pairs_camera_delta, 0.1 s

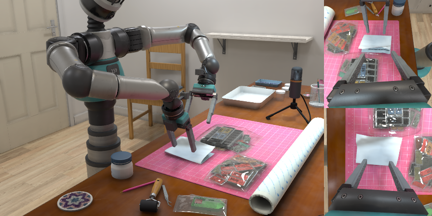R 73 127 1223, 24 79 56, 80 17 -58, 66. L 128 39 1330, -27 88 -38, -90 -10 41, 80. Camera 549, -3 -95 -31

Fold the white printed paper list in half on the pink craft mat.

R: position x=+3 y=+12 z=+8 rotation rx=-3.8 ry=-0.6 rz=+2.3 | L: position x=+0 y=+0 z=+0
